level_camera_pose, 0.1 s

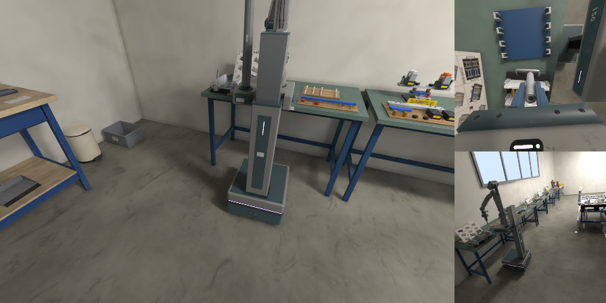R 299 292 1649, 1 100 0, -24 0 -97, 19. Base. Camera 569, 0 57 82, 100 0 0
R575573662501600500476500403019 B500500500

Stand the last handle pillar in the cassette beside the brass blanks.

R562573669500600500464500407000
